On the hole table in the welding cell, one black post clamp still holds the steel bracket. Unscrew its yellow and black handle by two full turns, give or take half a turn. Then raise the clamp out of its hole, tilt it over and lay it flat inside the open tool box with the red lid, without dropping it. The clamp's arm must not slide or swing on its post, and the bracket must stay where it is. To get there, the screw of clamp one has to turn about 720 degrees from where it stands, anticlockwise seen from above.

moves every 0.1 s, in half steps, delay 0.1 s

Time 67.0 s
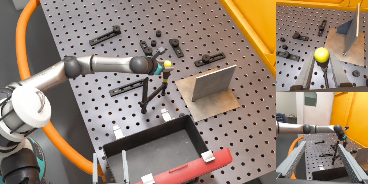C558 R477782368491508599600499509080e456839300 L533830492554567551569500428033e434802466

L498496501502462499500
L498496501502472499500e531476451
L498496501500484500500
hold
hold
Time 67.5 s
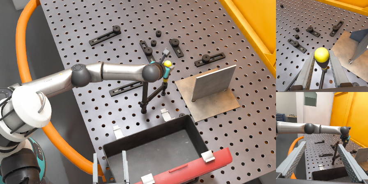C558 R477783368491508599600500509080e456839300 L532830492535567565588501452033e444796453

hold
L501498502500502500521
L503498503500504500500
L503502501500514500500
L502506499500528500500
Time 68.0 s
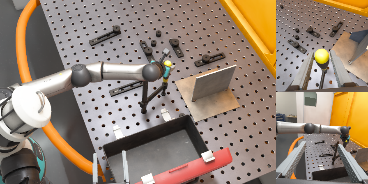C558 R477782368491508599600499509080e456839300 L533830492536567565587500451040e444795453

L502506499498548501500
L503504497498562501500
L504502494498568501500
L503502492498570501500
L503502492498572501500
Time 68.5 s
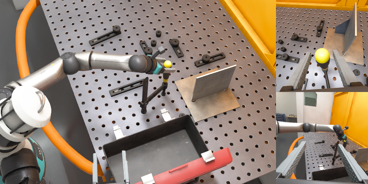C558 R477782368491508599600499509080e456839300 L533831492558567546562501421054e430799471

L501502493498570501500
L501500493497566499500
L501500493499562498500
L501500493499554498500
L500500491500544500500
